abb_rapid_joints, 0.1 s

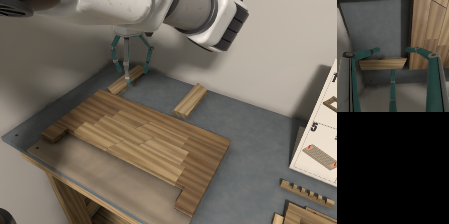R joints 59 29 -63 71 -119 91 91, 595 -133 85, -1 0 -100, -56 83 1, 87, tips 0 -50 199, 43 25 200, -43 25 199. Torso joints 492. Base. Camera -146 -335 563, 76 7 -65, 12 -99 3
MoveAbsJ [58.7,29.2,-62.8,71.0,-118.8,91.1,90.9], vmax, fine, tool0;
g_MoveTo 87.1;
Set_thumb [0.0,-49.8,199.2];
Set_index [43.3,25.1,199.7];
Set_middle [-43.3,25.0,199.4];
Set_torso [491.7];
Set_base [0.0,0.0,0.0];

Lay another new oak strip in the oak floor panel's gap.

MoveAbsJ [62.3,21.9,-63.2,57.0,-120.3,88.1,82.8], vmax, fine, tool0;
Set_thumb [0.0,-50.1,199.2];
Set_index [42.6,24.4,199.4];
Set_middle [-43.2,25.3,199.5];
